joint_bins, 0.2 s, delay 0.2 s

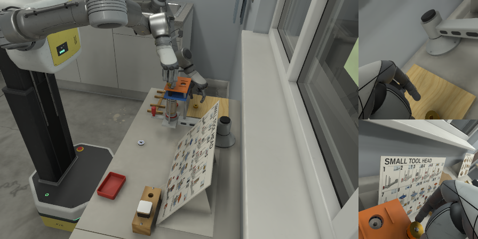R joints 107 34 -99 113 87 -97 157, 596 -47 290, 0 0 -100, 50 -87 0, 18, tips 15 26 135, 16 75 135, 7 47 80, -11 43 71. L joints 78 54 -115 98 24 -28 91, 691 202 71, 0 0 -100, -94 34 0, 28, tips 14 -20 134, 17 -81 135, 7 -47 80, -11 -44 71. Torso joints 728. Base. Camera 779 -954 816, -12 78 -61, 98 19 5

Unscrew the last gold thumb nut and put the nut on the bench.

128 128 128 128 128 128 128 19 128 131 128 128 125 128 128 128 128 128 128 128 128 128 128 128 128 128 128 69 128 128 128 128 128 128 128 128 128 128 128 128 128 128 128 128
